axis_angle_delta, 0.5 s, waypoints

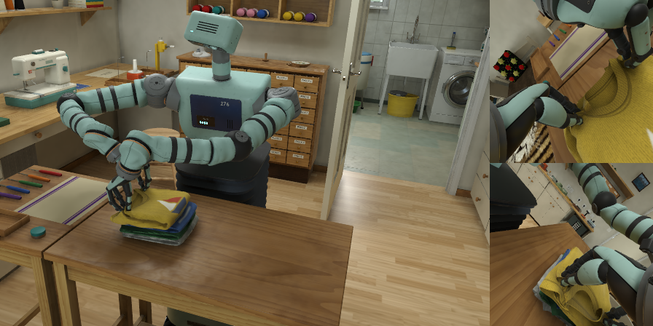R 431 -125 94, -1 22 -97, -4 97 22, 0, tips 12 33 106, 19 43 106, 3 42 106. L 560 -119 89, -1 22 -97, -3 97 22, 0, tips 13 -31 106, 19 -43 106, 4 -43 106. Base. Camera 1472 443 689, -89 -22 -40, -26 96 5

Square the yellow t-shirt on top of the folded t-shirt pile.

right position: 0.1 -0.1 -0.5; rotation: 0.82 0.56 0.07 0.2; thumb: 0.2 2.0 -0.7; index: -0.2 -1.2 -0.5; middle: 0.1 -0.6 -0.3
left position: 0.1 -0.1 -0.5; rotation: -0.29 -0.96 -0.03 0.2; thumb: 0.1 -1.8 -0.6; index: -0.2 1.0 -0.4; middle: 0.0 0.5 -0.3
base: 0.0 0.0 0.0
